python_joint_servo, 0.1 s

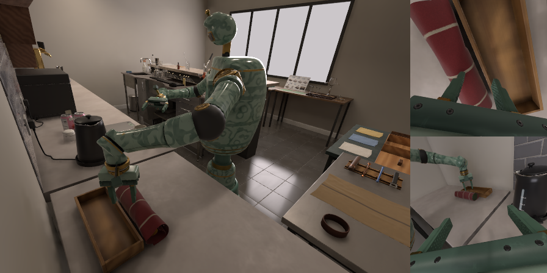R joints 36 52 -47 108 -66 50 -86, 424 -95 223, 11 97 -21, 99 -11 0, 110. L joints 65 76 -83 93 107 -85 -42, 396 487 81, -2 0 -100, 99 11 -2, 53. Torso joints 425. Base. Camera 158 991 557, -4 -91 -41, -100 2 6
right.servo_j([0.626, 0.907, -0.824, 1.889, -1.157, 0.876, -1.505])
right.gripper.move(0.110)
left.servo_j([1.143, 1.332, -1.447, 1.614, 1.868, -1.476, -0.742])
left.gripper.move(0.053)
torso.move(0.425)
base.move(0.000, 0.000, 0.000)

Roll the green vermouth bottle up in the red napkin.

right.servo_j([0.625, 0.907, -0.823, 1.888, -1.156, 0.877, -1.507])
left.servo_j([1.182, 1.323, -1.454, 1.665, 1.838, -1.581, -0.547])
left.gripper.move(0.057)
